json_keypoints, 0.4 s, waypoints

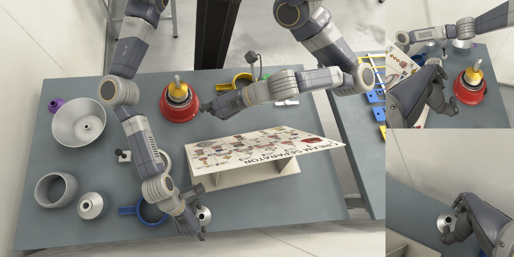R 677 13 39, -15 44 -89, 95 31 -1, 32, tips 16 14 108, 15 79 109, 6 44 74, -10 40 66, -21 39 60. L 304 1 173, -43 -39 -81, -67 74 -1, 32, tips 16 -14 108, 16 -79 109, 6 -43 74, -10 -41 66, -22 -39 60. Base. Camera 626 -42 791, -33 -1 -94, -9 100 2
{"right": {"points": [694.8, -39.1, 145.9, 651.9, 5.2, 39.7, 701.7, 21.3, 39.1], "thumb": [15.5, 14.1, 108.4], "index": [15.5, 79.2, 109.4], "middle": [6.2, 43.8, 74.1], "ring": [-9.8, 40.2, 65.8], "little": [-21.3, 39.1, 59.7]}, "left": {"points": [355.0, 48.4, 270.6, 286.3, 20.5, 172.7, 321.0, -18.1, 173.1], "thumb": [15.7, -14.4, 108.0], "index": [15.6, -79.4, 109.4], "middle": [6.1, -43.1, 74.0], "ring": [-9.7, -40.6, 65.9], "little": [-21.6, -39.1, 59.5]}, "base": [0.0, 0.0, 0.000]}

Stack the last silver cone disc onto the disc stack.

{"right": {"points": [693.9, -40.4, 138.6, 653.5, 5.3, 32.5, 699.0, 20.0, 32.2], "thumb": [16.5, 19.1, 106.4], "index": [16.5, 75.2, 107.4], "middle": [6.2, 43.8, 74.2], "little": [-21.0, 39.2, 59.1]}, "left": {"points": [355.1, 48.6, 270.5, 286.4, 20.5, 172.7, 321.4, -18.1, 173.1], "thumb": [15.1, -14.1, 108.2], "index": [15.3, -79.9, 109.5], "middle": [6.1, -43.5, 73.5], "ring": [-9.7, -40.6, 66.1], "little": [-21.4, -39.0, 59.5]}}
